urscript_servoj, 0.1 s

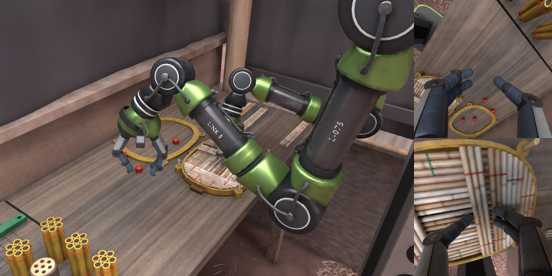R joints -14 -8 114 26 -94 115, 403 -116 35, -1 -20 -98, -12 -97 20, 35, tips 0 -26 145, 12 25 146, -12 25 146. L joints -5 3 125 -22 -93 -152, 492 224 168, 0 0 -100, 87 50 0, 36, tips 0 27 145, 12 -26 147, -12 -26 146. Torso joints 645. Base. Camera 91 787 675, 34 -78 -53, -90 -43 5
servoj([-0.2494, -0.1364, 1.9865, 0.4571, -1.6369, 2.0136]) # right
rq_move(185) # right
set_thumb([0.000, -0.026, 0.145]) # right
set_index([0.012, 0.025, 0.146]) # right
set_middle([-0.012, 0.025, 0.146]) # right
servoj([-0.0929, 0.0471, 2.1744, -0.3804, -1.6152, -2.6610]) # left
rq_move(182) # left
set_thumb([0.000, 0.027, 0.145]) # left
set_index([0.012, -0.026, 0.147]) # left
set_middle([-0.012, -0.026, 0.146]) # left
set_torso([0.645])
set_base([0.000, 0.000, 0.0000])

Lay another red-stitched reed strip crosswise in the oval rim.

servoj([-0.2305, -0.1335, 1.9800, 0.4604, -1.6574, 1.9932]) # right
rq_move(184) # right
set_thumb([0.000, -0.027, 0.145]) # right
set_index([0.012, 0.024, 0.146]) # right
set_middle([-0.012, 0.024, 0.146]) # right
set_thumb([0.000, 0.026, 0.145]) # left
set_middle([-0.012, -0.027, 0.147]) # left
